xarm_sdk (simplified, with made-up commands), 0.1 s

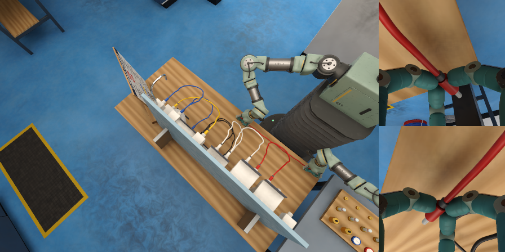R 351 -389 37, 8 -29 -95, 100 3 7, 8, tips 0 -15 132, 9 8 130, -4 9 129. L 331 159 38, 6 29 -95, -100 -3 -7, 9, tips 0 15 132, 9 -8 131, -4 -9 130. Base. Camera 905 -279 1301, -20 -26 -94, -69 73 -5
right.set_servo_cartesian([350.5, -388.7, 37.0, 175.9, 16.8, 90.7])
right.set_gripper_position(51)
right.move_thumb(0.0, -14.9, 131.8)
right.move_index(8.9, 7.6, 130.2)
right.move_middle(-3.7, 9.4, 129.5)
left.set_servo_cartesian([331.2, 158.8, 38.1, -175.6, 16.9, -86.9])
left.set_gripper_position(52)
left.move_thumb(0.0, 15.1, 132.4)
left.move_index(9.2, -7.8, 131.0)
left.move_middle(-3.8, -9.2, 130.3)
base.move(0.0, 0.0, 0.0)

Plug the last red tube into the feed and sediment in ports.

right.set_servo_cartesian([350.8, -390.3, 45.1, 175.9, 16.9, 90.6])
right.set_gripper_position(0)
right.move_thumb(0.0, -1.0, 123.8)
right.move_index(-4.1, -2.4, 119.2)
right.move_middle(5.3, -2.6, 119.5)
left.set_servo_cartesian([330.8, 159.9, 46.1, -175.8, 17.1, -86.9])
left.set_gripper_position(0)
left.move_thumb(0.0, 1.1, 123.4)
left.move_index(-3.8, 2.2, 119.0)
left.move_middle(5.2, 2.8, 119.3)
base.move(0.0, 0.2, 0.0)
